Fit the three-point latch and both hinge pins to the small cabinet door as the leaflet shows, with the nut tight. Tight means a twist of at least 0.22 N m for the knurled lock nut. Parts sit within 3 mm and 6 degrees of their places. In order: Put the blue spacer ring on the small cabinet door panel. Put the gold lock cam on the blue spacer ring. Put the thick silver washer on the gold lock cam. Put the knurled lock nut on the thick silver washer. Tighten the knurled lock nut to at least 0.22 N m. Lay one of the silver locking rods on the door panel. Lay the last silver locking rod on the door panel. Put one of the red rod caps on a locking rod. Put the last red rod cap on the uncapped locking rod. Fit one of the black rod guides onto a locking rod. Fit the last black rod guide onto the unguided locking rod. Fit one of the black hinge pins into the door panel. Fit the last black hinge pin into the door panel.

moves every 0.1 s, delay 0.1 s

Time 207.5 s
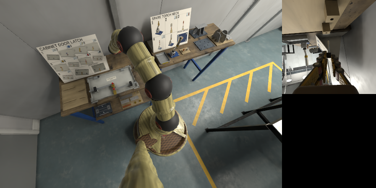C566 R497658446578530555447484583012e488570341

R482500478520509525500
R481502478519510525500
R481502479518511526500
R482502479517512526500
R482502479516513527500
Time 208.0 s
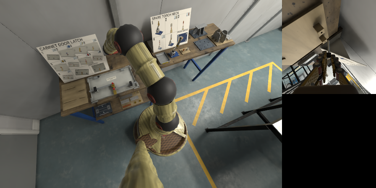C566 R486659435570545555479438576012e488563332

R483502479515513527500
R482501480514513527500
R482502480513514528500
R482502480511515528500
R483501480510515529500
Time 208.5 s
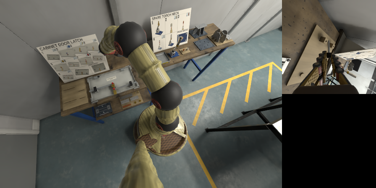C566 R476661424557562554531423556012e491556324

R483501481509515529500
R483501481507516529500
R483502481505516529500
R483502481504517529500
R484501481504518528500
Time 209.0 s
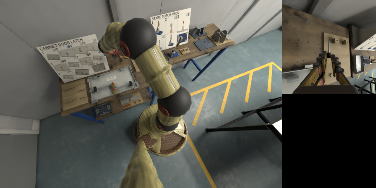C566 R467662415536579550578445530012e498549315

R483501481503519527500
R483501480502520526500
R482501479501522525500
R481502479501523524500
R480502478501525522500
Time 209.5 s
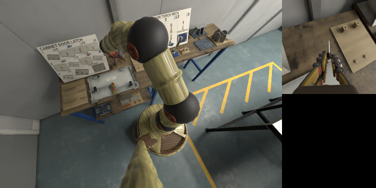C566 R457663404514588545599487494012e504544308

R480502477500526521500
R480502477500528519500
R480502477500529516500
R480502477501530514500
R479503476501531512500
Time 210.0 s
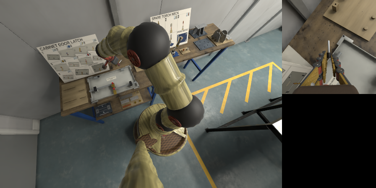C566 R445665393506591542583519448012e505544303

R480507477501531511500
R481511480502531511500
R486521487502527509500
R490527495502521507500
R496525501501512504500
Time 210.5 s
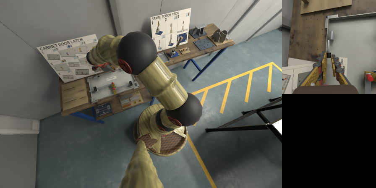C566 R436672384511591540541532415012e498549302

R500516504501504503500
R503506503
hold
R501498499500500500500
hold
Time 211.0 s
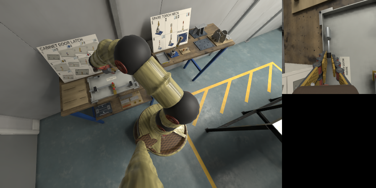C566 R435679385511591540534535413012e494553305

R501499500
R502500501
R503501502
R505501503
R506499503
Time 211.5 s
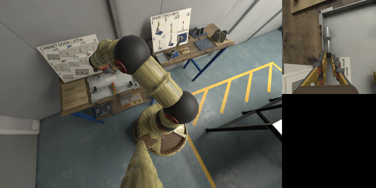C566 R436680386511591540534534412012e494554305

R506498502
R506498501
R507498501
R507498501
R507498502
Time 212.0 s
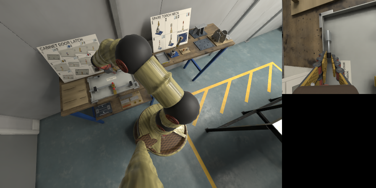C566 R438680387511591540534534413012e495553305

R508499502
R507499501
R507499501
R507499501
R507499501
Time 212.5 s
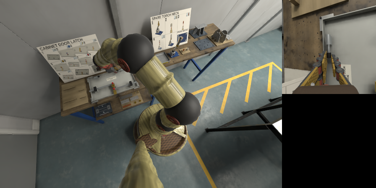C566 R441680388511591540535534413012e496553305

R507499501
R507499501
R507499501
R507499501
R507499501
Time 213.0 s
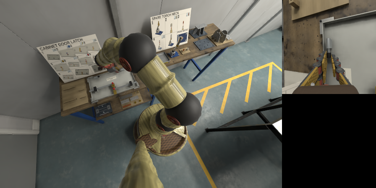C566 R444680389511591540534534413012e498552306

R507499501
R507499501
R507499501
R509499502
R510499502
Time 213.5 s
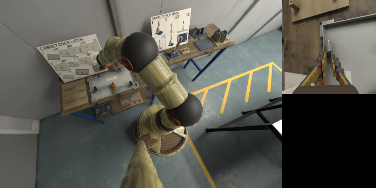C566 R446680390511591540534534413012e500552306

R506499501
hold
hold
R501498500500500500500
hold
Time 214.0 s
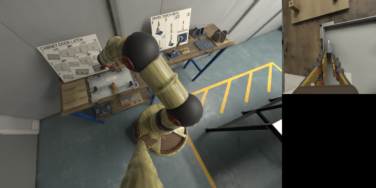C566 R448680390511591540534534413012e500551306

hold
hold
R501498499
hold
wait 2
R501498500500500500512
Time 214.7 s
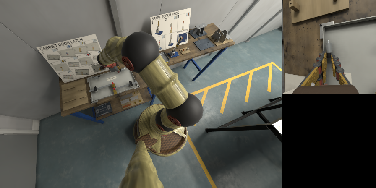C566 R447680390511591540534534413012e500551306

hold
hold
hold
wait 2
R502498499
R504493497
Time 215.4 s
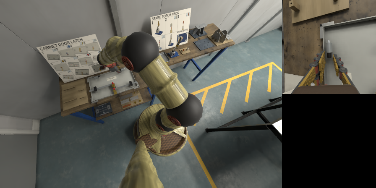C566 R447680390511591540534534413024e500552306

R506485495
R506471488499495499500
R504462481498488498540
R500460476497479497540
R498465474495471496540
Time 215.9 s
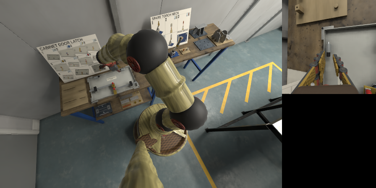C566 R449670385509591540542533415024e506546299

R496471474495467495540
R495476475496466496540
R495478475497466496540
R496477476498466497540
R496477476500465497540
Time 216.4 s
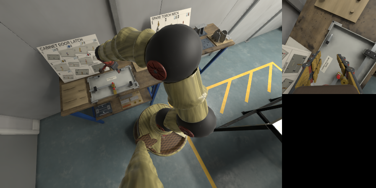C566 R446656373494593536583524450054e517537288

R496478475501465497540
R495477475502466498540
R495478476503467498540
R496479479504469499540
R497482481503474499533
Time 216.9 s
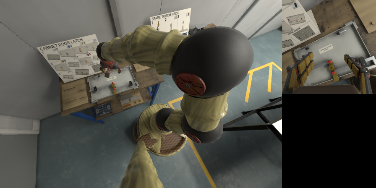C566 R444645361478593531598520507099e529532278

R498487487502481500500
R499491492502488500500
R500496496
hold
hold
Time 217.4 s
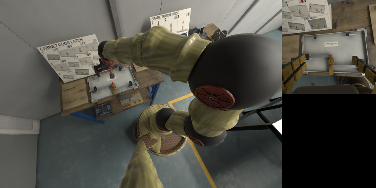C566 R442640355470591528591518537132e534531274

hold
hold
hold
hold
hold
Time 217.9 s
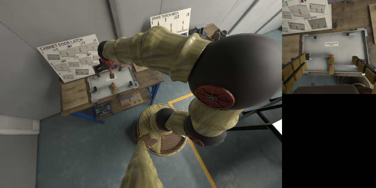C566 R442640354471592527591518537132e534531274

hold
hold
hold
hold
hold
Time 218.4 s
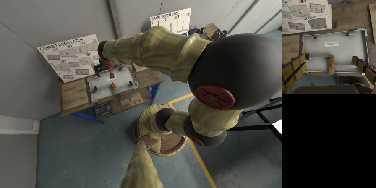C566 R442640354471592527591518537132e534531274

done
